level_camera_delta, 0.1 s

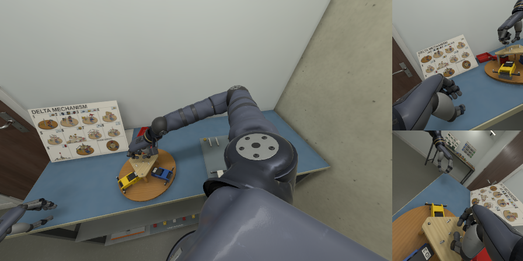R -258 533 336, -11 99 -2, -99 -11 -10, 5, tips 17 32 107, 18 62 108, 6 43 74, -10 40 66, -22 39 60. L -545 561 120, 27 88 38, 19 34 -92, 20, tips 15 -30 124, 21 -64 126, 4 -64 125, -12 -65 122, -27 -67 110. Base. Head -55 46. Camera 662, 0 72 70, 100 0 0

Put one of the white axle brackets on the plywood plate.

R499497499500500500499t500501500i500500500m500500500r500500500l500500500 L500500500500500500499t500500500i500500500m500500500r500499500l500499500 B500500500
